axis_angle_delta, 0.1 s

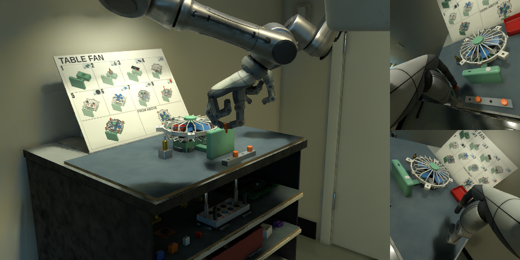R 562 -233 118, 0 0 -100, 84 54 0, 16, tips 16 28 122, 18 73 124, 7 47 80, -11 44 71. L 454 -2 102, 1 0 -100, -78 -63 -1, 1, tips 18 -39 122, 19 -63 124, 7 -48 68, -11 -46 60. Camera -245 675 346, 75 -62 -25, -64 -77 -2

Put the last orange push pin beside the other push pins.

right position: 0.1 0.0 -0.1; gripper: 1.6; thumb: 0.0 -0.1 0.0; index: 0.0 0.0 0.0; middle: 0.0 0.0 0.0; ring: 0.0 0.0 0.0
left position: -0.6 -0.1 -3.9; rotation: -0.03 0.22 -0.97 1.9; gripper: 0.0; thumb: 0.1 -0.9 -0.3; index: 0.2 1.0 -0.5; middle: 0.0 0.0 0.0; ring: 0.0 0.0 0.0
